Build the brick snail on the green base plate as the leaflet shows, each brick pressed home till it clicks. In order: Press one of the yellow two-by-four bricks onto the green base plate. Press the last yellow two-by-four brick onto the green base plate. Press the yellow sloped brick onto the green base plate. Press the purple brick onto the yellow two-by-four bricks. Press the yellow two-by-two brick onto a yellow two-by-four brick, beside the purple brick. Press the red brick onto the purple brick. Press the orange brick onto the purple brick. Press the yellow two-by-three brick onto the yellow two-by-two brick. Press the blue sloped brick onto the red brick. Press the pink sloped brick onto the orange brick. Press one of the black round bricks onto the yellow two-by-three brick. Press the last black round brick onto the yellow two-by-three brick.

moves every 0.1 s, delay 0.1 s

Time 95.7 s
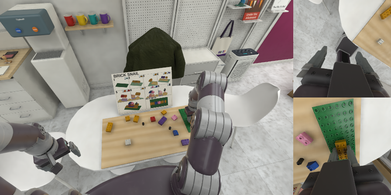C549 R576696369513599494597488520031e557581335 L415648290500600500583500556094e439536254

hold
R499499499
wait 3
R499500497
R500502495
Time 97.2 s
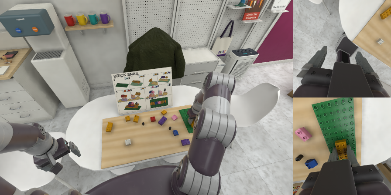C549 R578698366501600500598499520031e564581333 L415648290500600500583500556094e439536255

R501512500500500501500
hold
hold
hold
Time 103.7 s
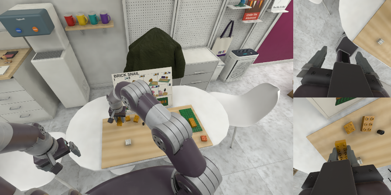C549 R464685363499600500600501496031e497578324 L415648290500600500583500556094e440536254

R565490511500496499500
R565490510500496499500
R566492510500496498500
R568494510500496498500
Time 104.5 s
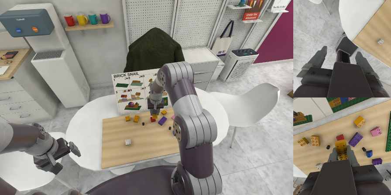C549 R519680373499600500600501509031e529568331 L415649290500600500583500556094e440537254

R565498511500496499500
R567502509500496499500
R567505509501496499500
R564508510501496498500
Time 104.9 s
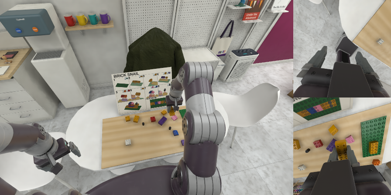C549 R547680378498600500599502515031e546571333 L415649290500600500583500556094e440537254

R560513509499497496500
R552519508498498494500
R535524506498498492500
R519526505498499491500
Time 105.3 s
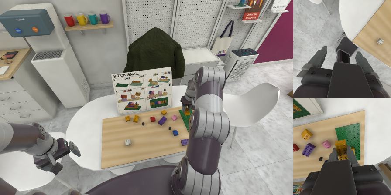C549 R571687382503600497598497519031e556581337 L415648290500600500583500556094e439537254

R508521504498500492500
R501514502498500494500
R499507500
hold
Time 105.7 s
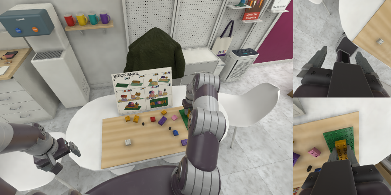C549 R574695383513599494597488520031e555588340 L415648290500600500583500556094e440537254

hold
hold
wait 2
R499499499
hold
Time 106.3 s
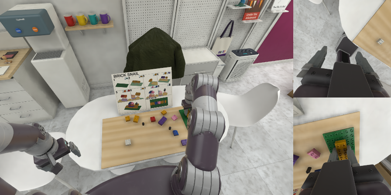C549 R574696383513599494597488520031e555588340 L415648290500600500583500556094e440537254

hold
hold
R499502498
R498505497
R501504498
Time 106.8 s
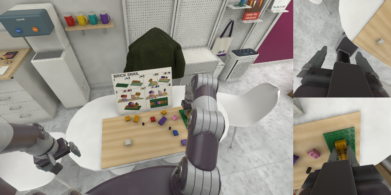C549 R573697383513599494597488520031e555589341 L415648290500600500583500556094e440537254

R504501499
R503500496
R501501494500500501500
R501502494503500507500
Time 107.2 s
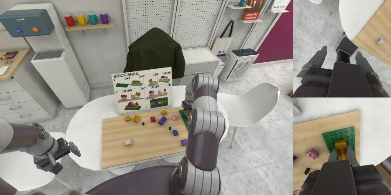C549 R575698382513599494597489520031e556589340 L415649290500600500583500556094e440537254

R501504496506500512500
R501508498504500510500
R501513499
R500514499
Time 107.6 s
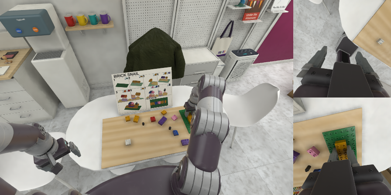C548 R575699382500600500598500519031e561589340 L415649290500600500583500556094e440537255

R500511499500500500500
hold
hold
R500505499
R499501499500500500517
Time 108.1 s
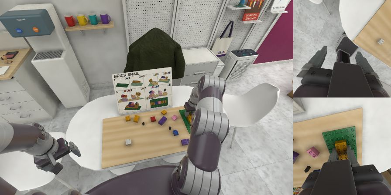C548 R575699382500600500598500520031e561589340 L415649290500600500583500556094e440537255

R499500499
R499499499
hold
R499496499
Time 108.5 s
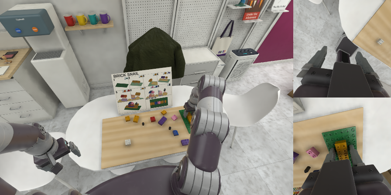C549 R574699381500600500598500520048e560588338 L415648290500600500583500556094e439537254

R500491500
R500481501
R499465500
R493454499499499500500
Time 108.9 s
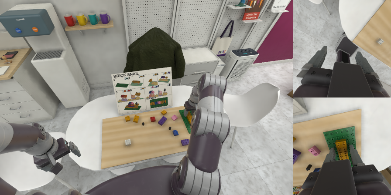C549 R574694381500600500598500520048e559582336 L415648290500600500583500556094e439537254

R472462504499493500500
R450478509500487500500
R440494510500483501500
R439504508499482501500
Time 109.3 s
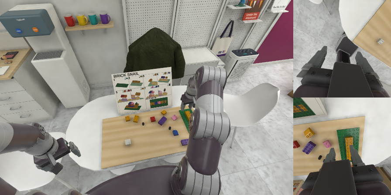C549 R560680384501600501595499532048e548575335 L415648290500600500583500556094e440537254

R442511508499482500500
R448516509500483500500
R460521508500486501500
R473524505500490501500
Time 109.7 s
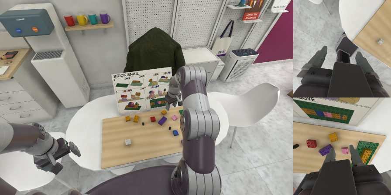C549 R537686388501600500583499555048e536581340 L415648290500600500583500556094e440537254

R485521502501494501500
R493515500
R498507499
hold
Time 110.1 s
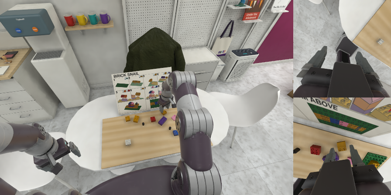C549 R531694389500600500579500561048e534586341 L415648290500600500583500556094e440537254

hold
R499507499
R499514499
R499515499
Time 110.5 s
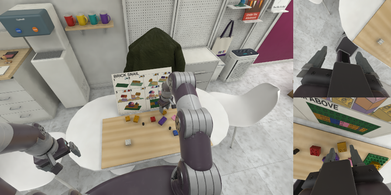C549 R531697389500600500579500561048e533589342 L415648290500600500583500556094e440537254

R499511498500500500474
R499505498
R500501499
hold
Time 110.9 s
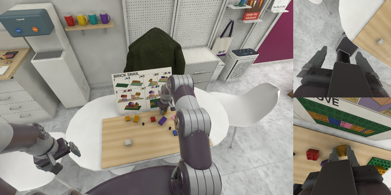C549 R530700389500600500579500561031e533591343 L415649290500600500583500556094e440537254

R500499499
R502492500
R505484500500502500500
R516476502500507500500
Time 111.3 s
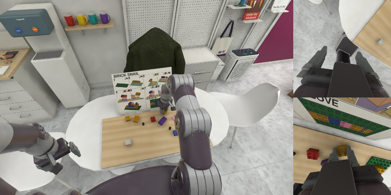C549 R531697389500600500580500560031e534589342 L415649290500600500583500556094e440537254

R529472504500511500500
R542476505500514500500
R552483505500517500500
R555490506500517500500
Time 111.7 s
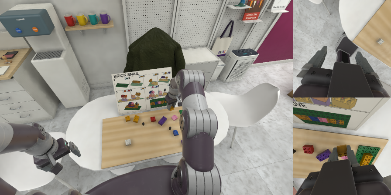C549 R548688392499600500590501543031e544583340 L415649290500600500583500556094e440537254

R554496506499517499500
R547504505499515496500
R538511503499512494500
R523516502498506493500
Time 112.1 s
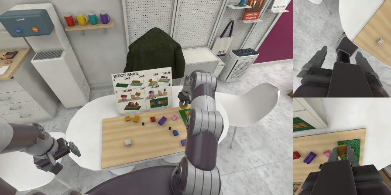C549 R569689394503600498598498521031e554589341 L415648290500600500583500556094e439537254

R509519501497502492500
R502517500498501492500
R499511500499500494500
R498505500499499497500
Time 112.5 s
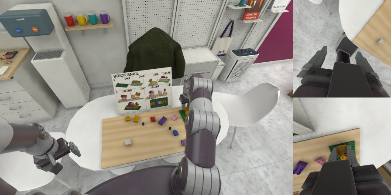C549 R571696394512599494597489519031e553597344 L415648290500600500583500556094e440537254

R499501499
hold
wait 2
R500501499
R500503498
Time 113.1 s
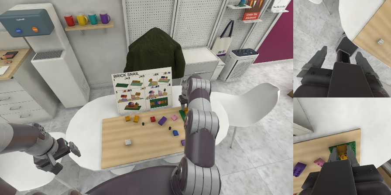C549 R571697394513599494597488520031e553598344 L415648290500600500583500556094e440537254

R502502498
R503501499
R503500496
R502500493501500501500
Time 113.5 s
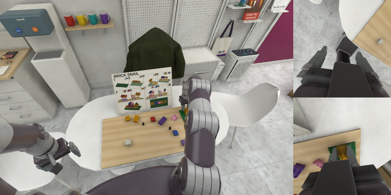C549 R572698394513599494597488520031e553598344 L415649290500600500583500556094e440537254

R502501494504500507500
R502502496506500512500
R502505499504500509500
R501509500501500505500
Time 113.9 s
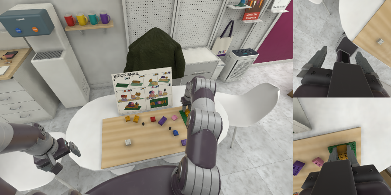C549 R573698392502600500598498520031e558596342 L415648290500600500583500556094e440537254

hold
R500507500
hold
hold
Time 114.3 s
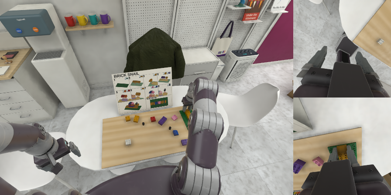C549 R573699393500600500598500520031e559597343 L415649290500600500583500556094e440537255

R500503499
R500501499500500500517
R500500499
hold
hold
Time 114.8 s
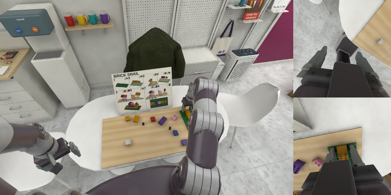C549 R573699392500600499598501520048e559596342 L415648290500600500583500556094e439537254

R499496499
R499491500
R499483501
R499469500
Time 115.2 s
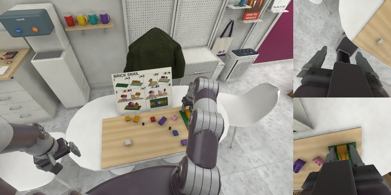C549 R573697392500600500598500520048e558594341 L415648290500600500583500556094e440537254

R496459498500502500500
R481462489500509500500
R464471481500517500500
R451484476500524500500
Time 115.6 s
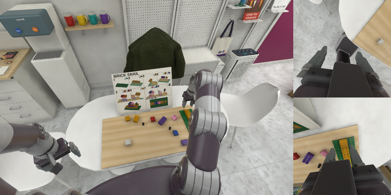C549 R567682390500600501599500510048e553579337 L415648290500600500583500556094e439537254

R445495474499528500500
R445504474499530501500
R448511475499530501500
R451516475499528501500
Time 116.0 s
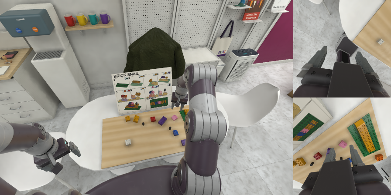C549 R545681380500600501595500469048e540572333 L415649290500600500583500556094e440537254

R458519478500525501500
R468522483500520501500
R479522488500514501500e486511508 Le500501500
R489519493500508501500
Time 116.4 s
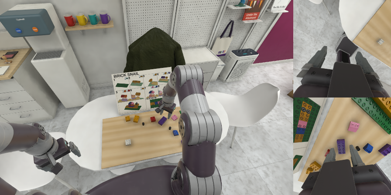C549 R529690372500600500579500439048e531575335 L415649290500600500583500556094e440537254

R497514496
R500506498
R500501499500500500500
hold
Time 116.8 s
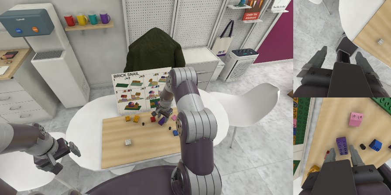C549 R527695371500600500576500435048e531577336 L415649290500600500583500556094e440537254

hold
R501506499
R501512499
R501512499
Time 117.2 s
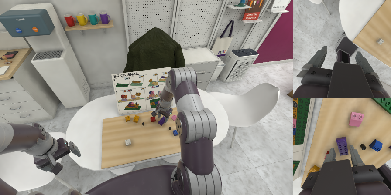C549 R527697371500600500576500435048e531580337 L415649290500600500583500556094e440537254

R501510499501501500474
R500506499
R500501499500500500500
hold
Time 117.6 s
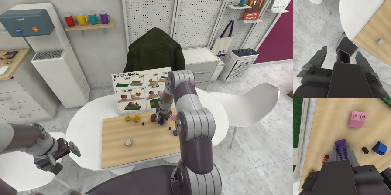C549 R527701371500600500576500435031e531582338 L415649290500600500583500556094e440537254

R500499500
R500493500
R503484499500499500500
R514475500500492500500
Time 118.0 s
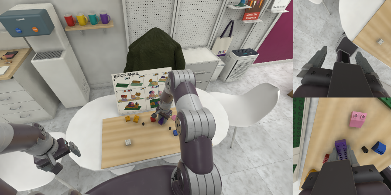C549 R528698371500600500576500436031e531579337 L415649290500600500583500556094e440537254

R527471501500484500500
R544476502500476500500
R556483504500471500500
R561489504499469499500
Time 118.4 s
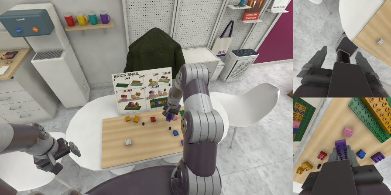C549 R545688372499600501593501464031e543572333 L415649290500600500583500556094e440537254

R559494504500470499500
R555498504502472501500
R549501504503475503500
R540506503504480505500
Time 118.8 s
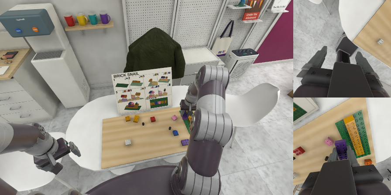C549 R568687374496600501600504505031e558575332 L415649290500600500583500556094e440537254

R530510504505486506500
R518511503504492505500
R509509502503497504500
hold
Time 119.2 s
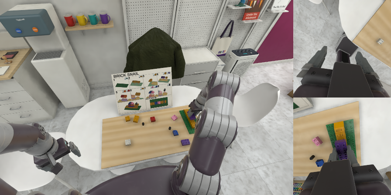C549 R577691376487599505597512520031e566581332 L415649290500600500583500556094e439537254

R500500499
hold
hold
hold
R499501498
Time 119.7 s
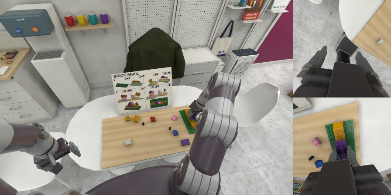C549 R577692376487599506597512519031e567581332 L415649290500600500583500556094e440537254

R499503497
R496503497
R494500498
R495500500
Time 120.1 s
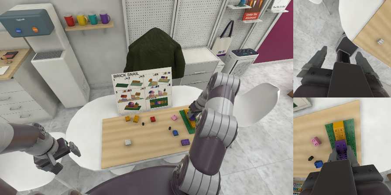C549 R576693375487599506597512520031e566581333 L415649290500600500583500556094e439537254

R497500504500500500500
R498501504497500494500
R498504502494500488500
R499509501496500489500
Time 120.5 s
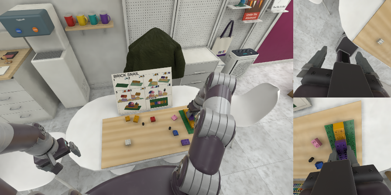C549 R575694376495600501598504519031e562582335 L415649290500600500583500556094e439537254

R499513500
R499514500
hold
hold
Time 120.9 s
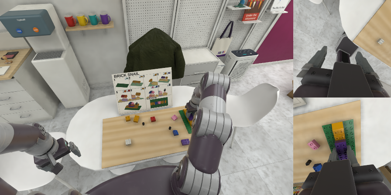C548 R576695378500600501598500519031e561583337 L415649291500600501583500556094e440537256

hold
R499507499
R499503499500500500517
R499502499
R499500499
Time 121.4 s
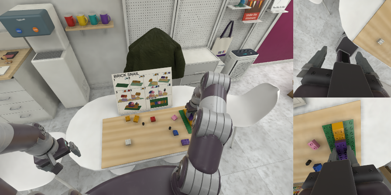C549 R575695376500600500598500519048e561583336 L415649290500600500583500556094e440537254

hold
R499496498
R500491499
R500482499
